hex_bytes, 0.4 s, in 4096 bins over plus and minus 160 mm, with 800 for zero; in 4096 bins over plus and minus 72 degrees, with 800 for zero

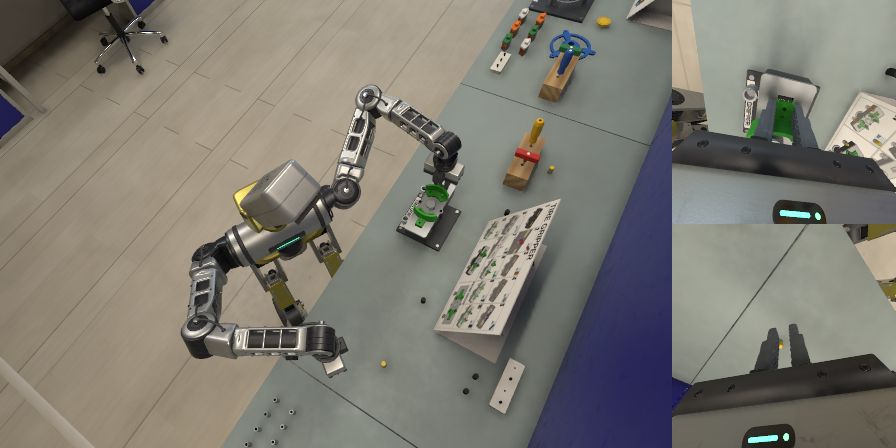R -157 1139 209, 0 100 0, -38 0 93, 16. L 183 1189 749, 0 100 0, 84 0 -54, 23. Base. Camera 1316, -12 88 47, 99 13 0

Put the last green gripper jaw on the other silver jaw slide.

800800800800800800DB97F57F37F7800800800FFF800800800
